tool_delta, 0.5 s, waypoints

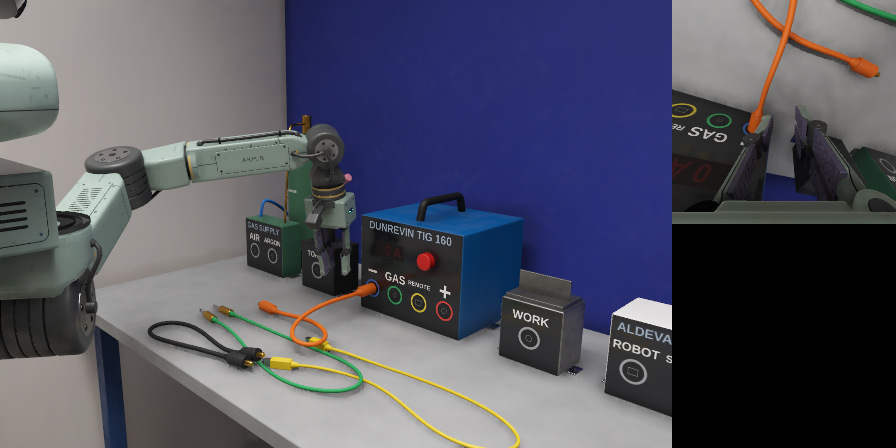R 0 341 1138, 9 98 20, -90 -1 43, 28. Base. Camera 450, 0 22 98, 100 0 0

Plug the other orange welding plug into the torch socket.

R525561505486502435500 B500500500
